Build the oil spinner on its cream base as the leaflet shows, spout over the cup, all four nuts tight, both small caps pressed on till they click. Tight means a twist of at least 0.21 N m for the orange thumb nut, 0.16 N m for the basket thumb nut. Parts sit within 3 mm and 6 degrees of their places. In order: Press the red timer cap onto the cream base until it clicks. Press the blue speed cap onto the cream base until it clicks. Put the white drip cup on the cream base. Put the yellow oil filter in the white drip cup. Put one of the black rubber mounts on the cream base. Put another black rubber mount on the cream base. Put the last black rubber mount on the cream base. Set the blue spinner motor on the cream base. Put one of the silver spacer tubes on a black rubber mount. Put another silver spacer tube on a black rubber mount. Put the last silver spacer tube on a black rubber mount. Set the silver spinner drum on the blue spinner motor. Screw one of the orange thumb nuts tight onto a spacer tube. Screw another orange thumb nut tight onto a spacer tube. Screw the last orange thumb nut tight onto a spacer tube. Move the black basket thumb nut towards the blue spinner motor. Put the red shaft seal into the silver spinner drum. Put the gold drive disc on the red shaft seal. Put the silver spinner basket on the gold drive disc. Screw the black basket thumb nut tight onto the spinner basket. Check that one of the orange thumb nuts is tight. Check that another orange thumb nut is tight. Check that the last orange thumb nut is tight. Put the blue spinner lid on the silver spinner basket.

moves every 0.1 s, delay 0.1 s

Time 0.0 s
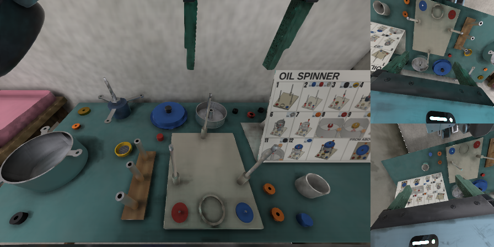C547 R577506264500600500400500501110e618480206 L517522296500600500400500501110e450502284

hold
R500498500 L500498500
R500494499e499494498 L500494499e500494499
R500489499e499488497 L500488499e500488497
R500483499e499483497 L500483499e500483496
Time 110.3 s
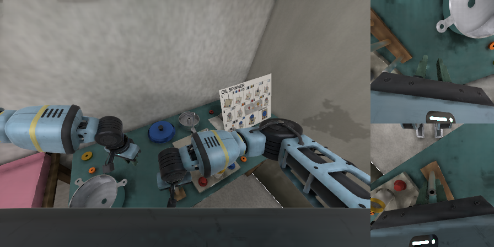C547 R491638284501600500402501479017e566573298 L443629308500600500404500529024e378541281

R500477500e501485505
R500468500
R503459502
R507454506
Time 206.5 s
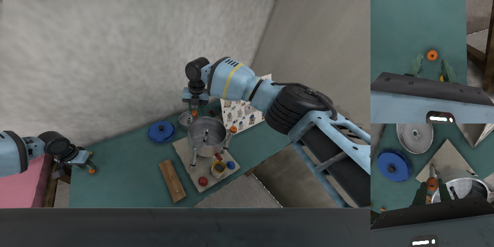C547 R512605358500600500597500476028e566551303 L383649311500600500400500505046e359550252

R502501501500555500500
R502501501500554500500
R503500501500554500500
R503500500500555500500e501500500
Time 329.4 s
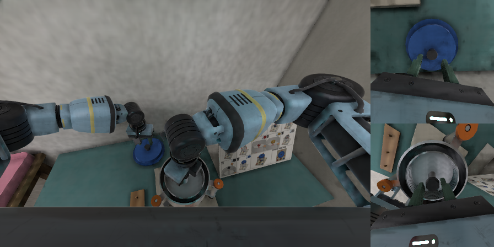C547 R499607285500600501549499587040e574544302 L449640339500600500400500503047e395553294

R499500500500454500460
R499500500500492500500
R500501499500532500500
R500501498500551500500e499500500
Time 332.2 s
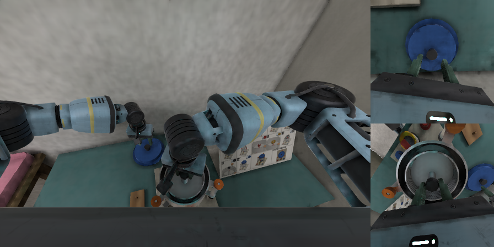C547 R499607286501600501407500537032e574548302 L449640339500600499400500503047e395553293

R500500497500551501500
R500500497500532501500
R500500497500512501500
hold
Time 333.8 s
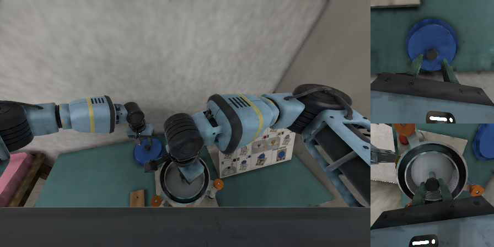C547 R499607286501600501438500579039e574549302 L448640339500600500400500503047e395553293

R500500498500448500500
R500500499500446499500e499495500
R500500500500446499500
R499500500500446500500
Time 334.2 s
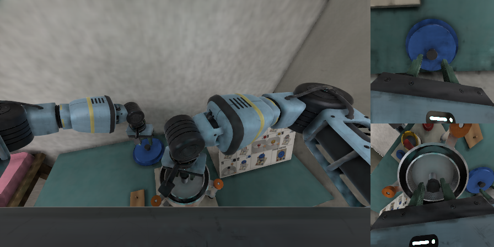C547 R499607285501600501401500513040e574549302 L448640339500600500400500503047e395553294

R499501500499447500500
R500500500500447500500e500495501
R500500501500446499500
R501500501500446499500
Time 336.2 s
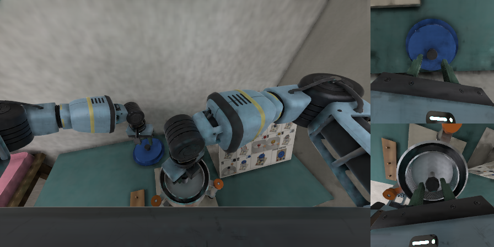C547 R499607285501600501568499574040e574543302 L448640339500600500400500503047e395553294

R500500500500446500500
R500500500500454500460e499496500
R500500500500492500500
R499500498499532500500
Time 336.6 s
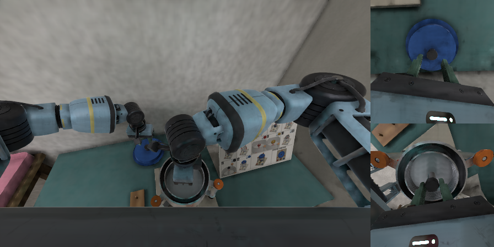C547 R499607286500600501506499600033e574543302 L448640339500600499400500503047e395553293

R499500498500550500500
R499500498500555501500
R499500498500556501500e500501500
R499500499500555501500
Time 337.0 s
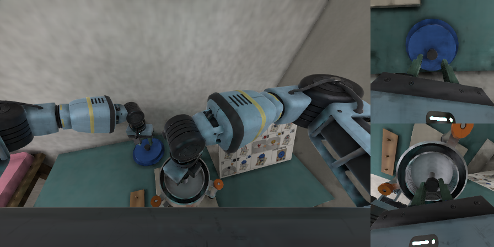C547 R499607285501600501571499570032e574544302 L448640339500600500400500503047e395553293

R499500499500555501500
R500500499500555501500e500501500
R500500499500554501500
R500500499500555501500
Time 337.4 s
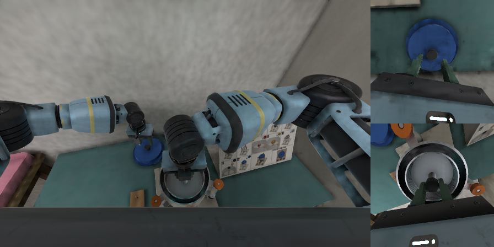C547 R499607285501600501600499495032e574544302 L449640339500600500400500503047e395553293

R500500499500555501500
R501500499501554501500e502501500
R501500499501554501500
R501500499501555501500
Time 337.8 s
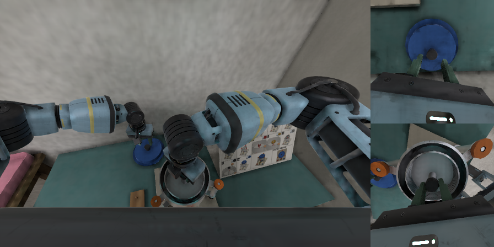C547 R499607285501600500565500424032e574545302 L449640339500600500400500503047e395553293

R501500499501555501500e502501500
R501500499501554501500
R502500498501554501500
R502500498501555501500
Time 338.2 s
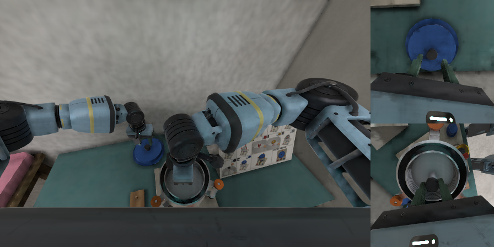C547 R499607285500600500488500401032e574546302 L449640339500600500400500503047e395553293

R502500498501555500500e500500500
R502500497500554500500
R502500497500554500500
R502500496500555500500
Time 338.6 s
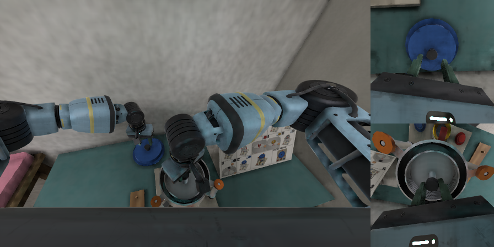C547 R499607286500600501419500442032e574547302 L449640338500600500400500503047e395553293

R501500496500554500500
R501500496500554500500e499501500
R501500496499554500500
R500500496499554501500
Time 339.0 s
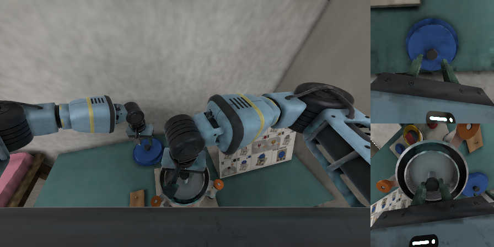C547 R499607286500600502402500520032e574549302 L448640339500600500400500503047e395553293

R500500496500555501500
R500500496500551501500e500502500
R500500496500531501500
R499500497500511501500
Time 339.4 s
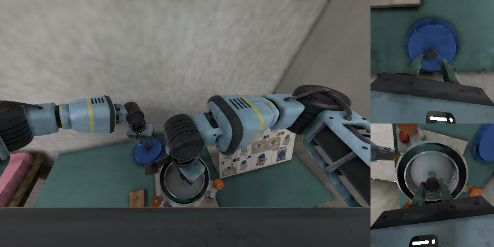C547 R499607286501600501443500582032e574550302 L448640338500600499400500503047e395553293

hold
hold
R500500499500500500500
hold
hold
hold
R500500500
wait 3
R500500500500496500514
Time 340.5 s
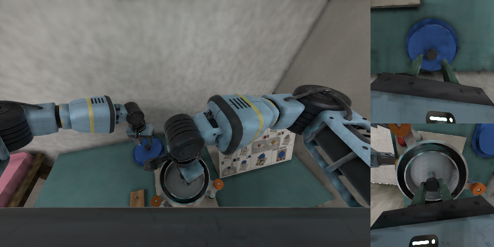C547 R500607286501600501446500584032e574550302 L448640339500600500400500503047e395553293

R500500498500477501508
R499500497500458501500
R499500498500449500500
R500500499500447499500
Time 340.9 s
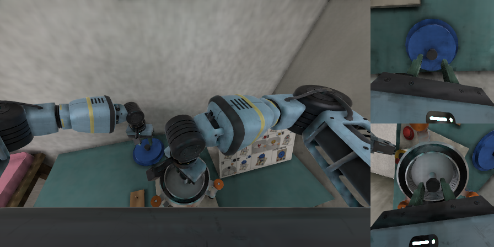C547 R499607285500600501422499562040e574550302 L448640339500600500400500503047e395553293

R500500500500446499500e499494500
R500500500500446499500
R500499500499446500500
R500500500499446500500
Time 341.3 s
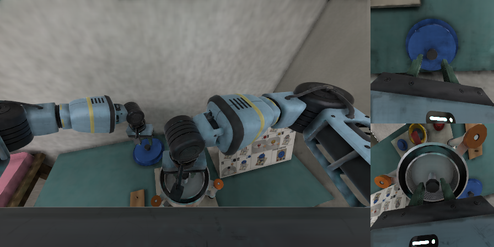C547 R499607285500600501401501486040e574548302 L448640339500600500400500503047e395553294

R500500501500446499500e499495501
R500500500500446499500
R499500500500446499500
R500500500500445500500
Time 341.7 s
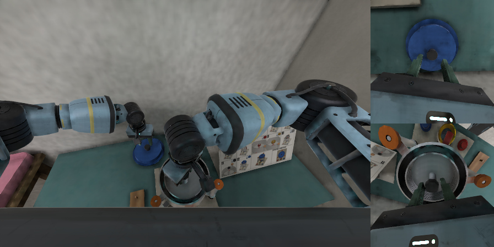C547 R499607285500600501443501418040e574547302 L448640338500600499400500503047e395553293

R500500500500446500500e500496500
R500500499500446500500
R500500500500446499500
R500500500500446499500
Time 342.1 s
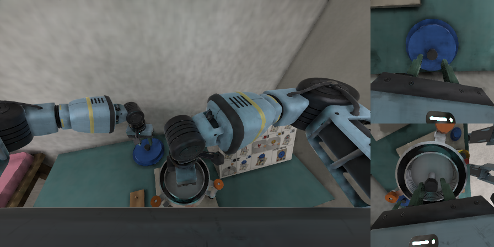C547 R499607285500600501522501403040e574546302 L448640338500600500400500503047e395553293

R500499500500446499500e499495500
R500499500500446500500
R500500500500446500500
R500500500499446499500
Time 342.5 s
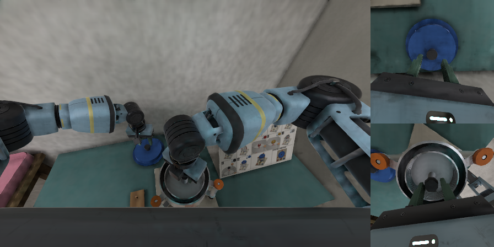C547 R499607285500600501587500450040e574545302 L448640339500600500400500503047e395552293

R500500500500446499500e499496500
R500500500500445500500
R500500500500446500500
R500500500500446500500
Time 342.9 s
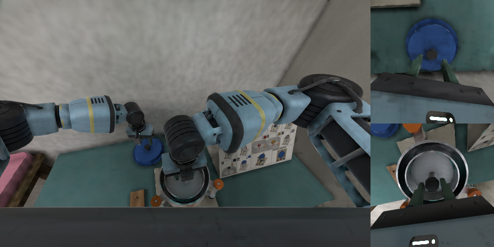C547 R499607285501600501595499530040e574544302 L448640339500600500400500503047e395553293

R500500500500446499500
R500501500500446499500e500496500
R500501500499446500500
R501500500499451500460
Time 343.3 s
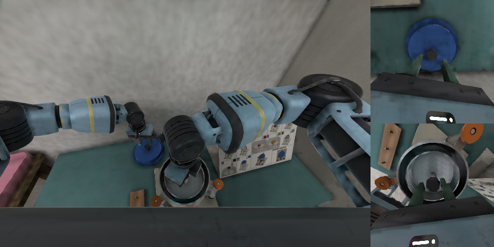C547 R499607285501600501543499590040e573543302 L448640339500600500400500503047e395553293

R501500500500487500500
R500499500500529500500
R500500498500550500500e499499500
R499500498500555500500
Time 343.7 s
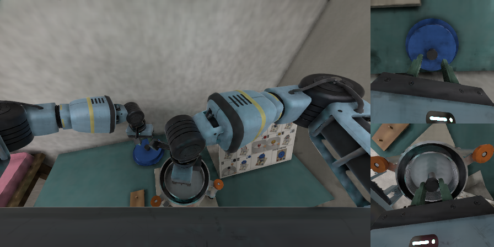C547 R499607285500600501524499597032e574544302 L448640339500600499400500503047e395553293

R500500498500555501500
R500500498500555501500
R500499498500556500500e499500501
R500499498500556501500
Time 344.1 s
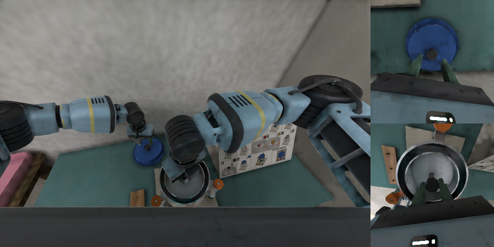C547 R499607285500600501587499549032e574545302 L449640339500600500400500503047e395553293

R500499499500555501500
R501499499500555501500
R501499499500555501500e500500499
R501499499500555501500
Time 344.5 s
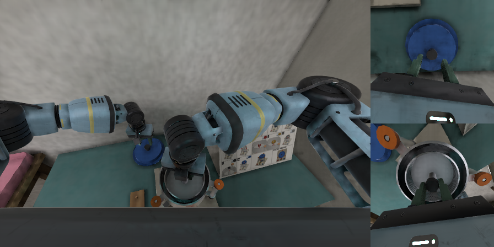C547 R499607285501600501595499469032e574545302 L449640338500600500400500503047e395552293

R501499499500556501500
R501500498501556501500
R501499498501555501500e502501500
R501499498501555501500
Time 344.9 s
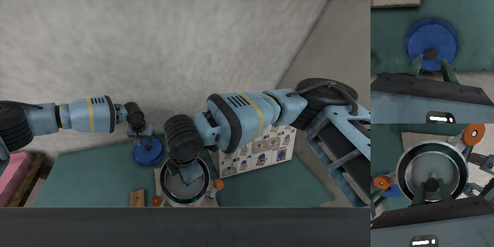C547 R499607285501600500542500409032e574546302 L449640339500600500400500503047e395553293

R502499498501555501500
R502499498501555500500
R502499497501556500500e499500500
R502499497501556500500
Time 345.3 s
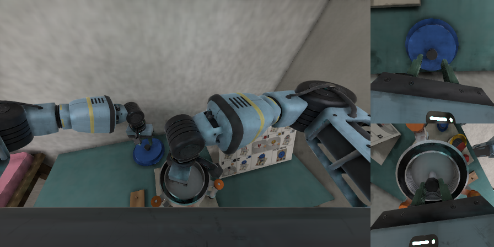C547 R499607285500600500462500407032e574548302 L449640339500600499400500503047e395553293

R502499497500555500500
R501499497500555500500e499501500
R501499496500555500500
R501499496500555500500
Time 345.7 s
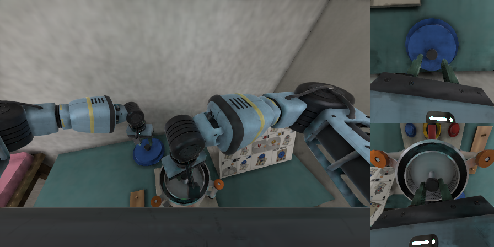C547 R499607286500600501406500465032e574548302 L449640339500600500400500503047e395553293

R500499496499555500500
R500499496499555501500e500502500
R500499496500555501500e500501500
R500499496500553501500e500503500
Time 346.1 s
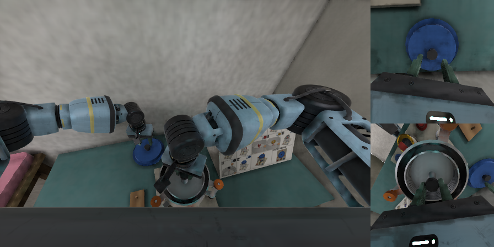C547 R499607286501600501411500545032e574550302 L448640339500600499400500503047e395553293

R500499496500534501500
R499499497500513501500
hold
R499499497500501501500
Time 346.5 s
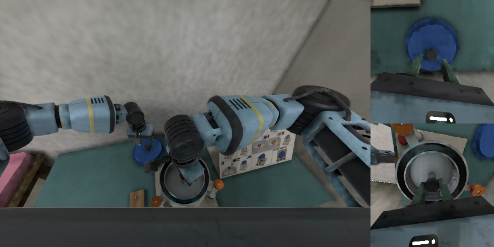C547 R500607285501600501444500583032e574550302 L448640338500600499400500503047e395552293

R500500499500500500500
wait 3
R500500500
hold
hold
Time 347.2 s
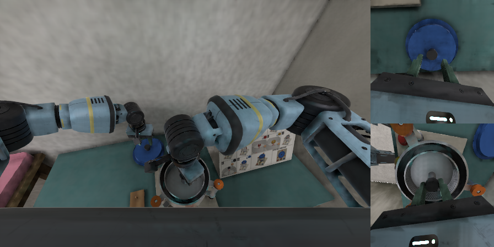C547 R499607286501600501444500583032e574550302 L448640339500600500400500503047e395553293

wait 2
R500500499500479501514
R500499497500456501508
R500499498500447500500
R500500499500447499500
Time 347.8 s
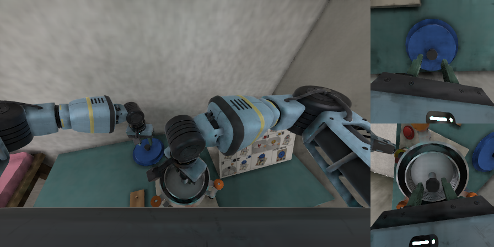C547 R499607285500600501420499560046e575550302 L448640339500600500400500503047e395553293

R500500500500447499500e499494500
R500500500500447499500
R500500500499447500504
R500500500499447500500
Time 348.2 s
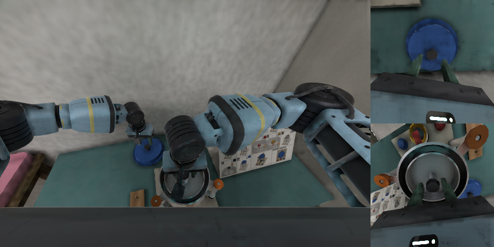C547 R499607285500600501401501484040e574549302 L448640339500600500400500503047e395553293

R500500500500446499500e499495501
R499500500500446499500
R499500500500447499500
R500499500500447500500
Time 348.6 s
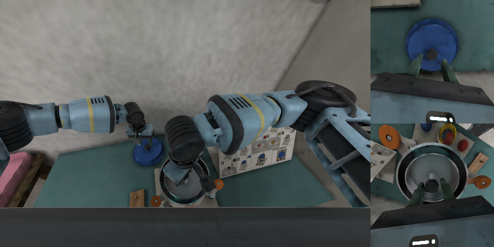C547 R499607285500600501444501417040e574547302 L448640338500600499400500503047e395553293

R500500499500447500500e500495500
R500500500500447500500
R500500500500446499500
R500500500500446499500
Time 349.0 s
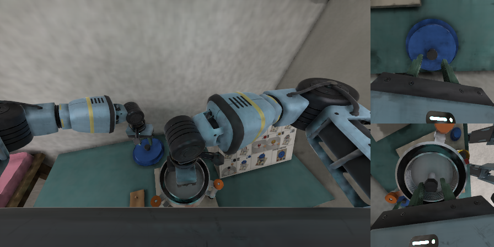C547 R499607285500600501521501402040e574546302 L448640339500600500400500503047e395552293

R500500500500447500500
R500500500500447500500e500496500
R500500500500447499500
R500500500500447499500
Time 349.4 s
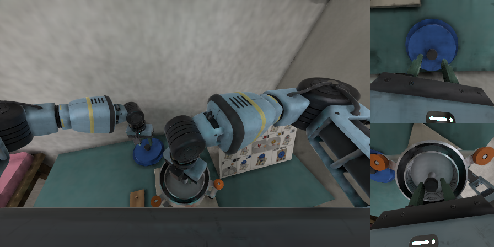C547 R499607285500600501586500449040e574545302 L448640338500600500400500503047e395553293

R500500500500447500500
R500500500500447500500
R500500500500446499500e499496500
R500500500500446499500
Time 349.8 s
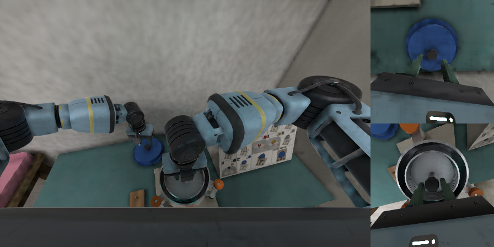C547 R499607285500600501596499527040e574545302 L448640338500600500400500503047e395552293

R500500500499447500500
R501500500499447500500
R500500501500447500500e500496500
R499500500500454500460
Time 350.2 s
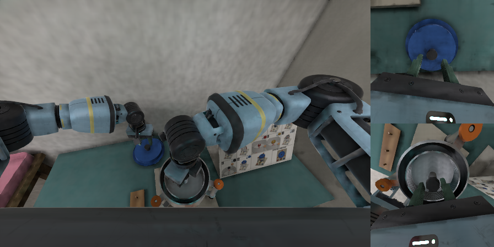C547 R499607285500600501547499588040e574544302 L448640339500600500400500503047e395553293

R499500500500492500500
R500500500500532500500
R500500497500550500500
R500500498500554500500e500500500
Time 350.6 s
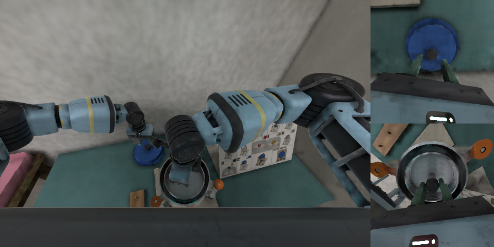C547 R499607285500600501533499594032e574543302 L448640338500600500400500503047e395552293

R500500498500555501500
R500500498500555501500
R500500498500555501500
R500500498500555501500e500501500
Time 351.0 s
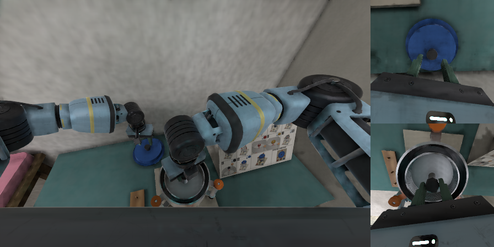C547 R499607285501600501591499542032e574544302 L448640339500600500400500503047e395553293

R500500498500555501500
R500500498500555501500
R500500498500555501500
R500500498500555501500e501501500
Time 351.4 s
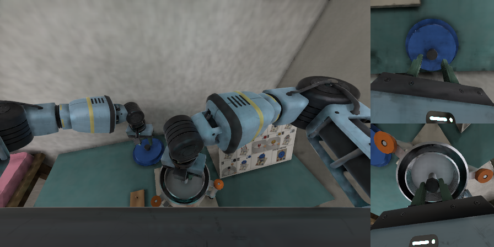C547 R499607285501600501592499462032e574545302 L449640339500600500400500503047e395553293

R500500498501555501500
R500500498501554501500
R500500498501555501500
R501499498501555501500e502501500
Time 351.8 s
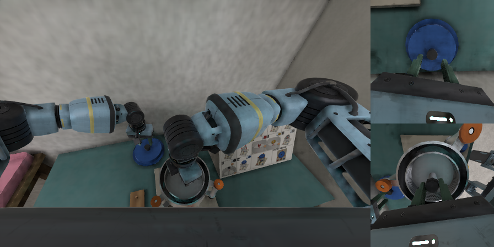C547 R499607285501600500536500407032e574546302 L448640339500600500400500503047e395553293

R501500498501554501500
R501500498501554501500
R501500498501555500500
R500500497500555500500e499501500
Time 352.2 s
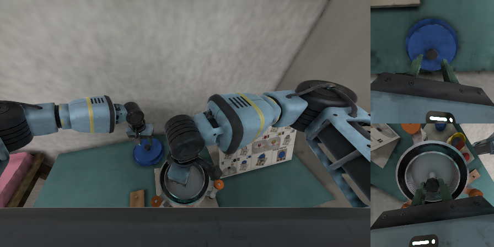C547 R499607285500600501457500410032e574547302 L449640338500600500400500503047e395552293

R500500497500555500500
R500500497500555500500
R500500497500555500500
R500500497500555500500e500502500
